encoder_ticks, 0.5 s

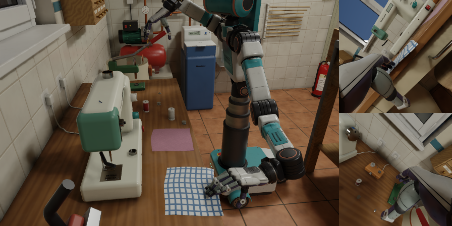R joints 128 12 -83 103 -96 97 -90, 471 90 322, 0 0 -100, 100 0 0, 93, tips 15 -10 122, 21 103 119, 4 105 123, -13 105 119, -28 101 98. L joints 8 47 76 49 81 -77 -92, 318 790 -20, 56 18 -81, -83 9 -55, 93, tips 15 10 122, 21 -104 119, 4 -105 123, -13 -106 119, -28 -102 98. Torso joints 263. Camera 518 1350 574, -7 -88 -46, -100 9 -3
3507,2189,1106,3224,954,3153,1026,93,15,-10,122,21,103,119,4,105,123,-13,105,119,-28,101,98,2140,2579,2917,2609,2965,1174,996,93,15,10,122,21,-104,119,4,-105,123,-13,-106,119,-28,-102,98,263

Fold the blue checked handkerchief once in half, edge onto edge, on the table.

3507,2190,1107,3225,954,3153,1026,93,15,-10,122,21,103,119,4,105,123,-13,105,119,-28,101,98,2167,2525,2971,2632,3016,1190,957,93,15,10,122,22,-101,120,4,-105,123,-13,-106,119,-28,-101,98,263
